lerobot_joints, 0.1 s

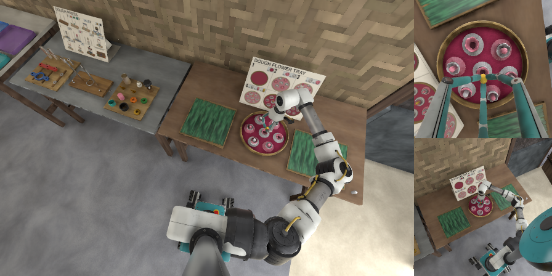R joints 68 44 -64 76 -109 95 88, 606 -251 85, 0 0 -100, -51 86 0, 13, tips 0 -11 200, 11 7 201, -11 7 201. Torso joints 377. Base. Camera 56 3 1078, 38 8 -92, 20 -98 -1
{"j1.pos": 67.8, "j2.pos": 43.6, "j3.pos": -63.7, "j4.pos": 76.3, "j5.pos": -108.8, "j6.pos": 94.9, "j7.pos": 87.7, "grip.pos": 7, "thumb_x.pos": 0.0, "thumb_y.pos": -11.4, "thumb_z.pos": 200.2, "index_x.pos": 11.3, "index_y.pos": 7.2, "index_z.pos": 200.9, "middle_x.pos": -11.0, "middle_y.pos": 7.3, "middle_z.pos": 201.1, "t1.pos": 376.7, "forward.pos": 0.0, "left.pos": 0.0, "turn_left.pos": 0.0}

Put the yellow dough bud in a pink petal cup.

{"j1.pos": 67.5, "j2.pos": 43.5, "j3.pos": -63.8, "j4.pos": 76.2, "j5.pos": -108.9, "j6.pos": 94.4, "j7.pos": 87.5, "grip.pos": 0, "thumb_x.pos": 0.0, "thumb_y.pos": -4.9, "thumb_z.pos": 198.0, "index_x.pos": 4.4, "index_y.pos": 1.8, "index_z.pos": 198.1, "middle_x.pos": -4.7, "middle_y.pos": 2.6, "middle_z.pos": 199.1, "t1.pos": 376.7, "forward.pos": 0.1, "left.pos": -0.1, "turn_left.pos": 0.0}
